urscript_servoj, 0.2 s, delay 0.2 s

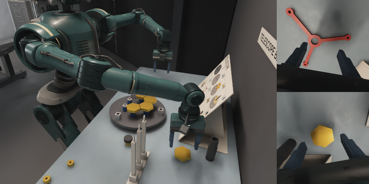R joints 90 21 -111 52 -78 74 -73, 610 -208 866, 1 -2 -100, -98 -20 0, 78. L joints 101 70 -111 115 -91 79 -35, 398 319 911, 0 0 -100, 98 18 0, 69. Torso joints 385. Base. Camera 622 -753 1382, -28 82 -50, 94 33 1
servoj([1.5753, 0.3734, -1.9432, 0.9071, -1.3531, 1.2877, -1.2675]) # right
rq_move(74) # right
servoj([1.7612, 1.2131, -1.9322, 2.0042, -1.5823, 1.3776, -0.6098]) # left
rq_move(95) # left
set_torso([0.385])
set_base([0.000, 0.000, 0.0000])

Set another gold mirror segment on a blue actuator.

servoj([1.5500, 0.3565, -1.9446, 0.8792, -1.3597, 1.2694, -1.2749]) # right
servoj([1.7609, 1.2126, -1.9322, 2.0029, -1.5816, 1.3774, -0.6107]) # left
